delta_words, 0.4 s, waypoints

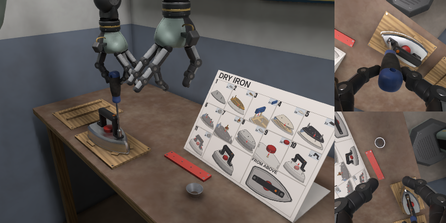R 18 218 618, 0 100 0, -91 0 -42, 36, tips 0 -28 145, 23 102 130, 0 26 146, -23 102 129. L -166 281 832, 0 100 0, -94 0 35, 25, tips 0 23 144, 23 -90 139, 0 -21 146, -23 -89 140. Base. Camera 550, 0 43 90, 100 1 0

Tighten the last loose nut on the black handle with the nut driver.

R right 0 open 1t500499500i500501500m500500500r500501499 L up 1 cw 51 close 15t500472487i500507504m500541477r500508505 B500500500
